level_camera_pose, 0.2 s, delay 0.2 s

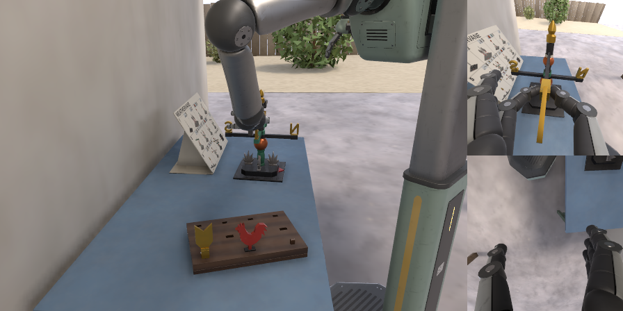R 486 156 1609, 0 100 0, -99 0 15, 126, tips 0 -75 145, 23 74 147, 0 74 147, -23 74 147. L 65 337 1203, 14 31 94, 99 1 -14, 9, tips 0 15 145, 23 -77 145, 0 -12 146, -23 -89 140. Base. Camera 609, -1 36 93, 100 2 0
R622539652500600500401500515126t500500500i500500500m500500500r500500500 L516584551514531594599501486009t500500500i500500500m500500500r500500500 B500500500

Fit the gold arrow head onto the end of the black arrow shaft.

L516584552514531594599501486000t500482492m500529484
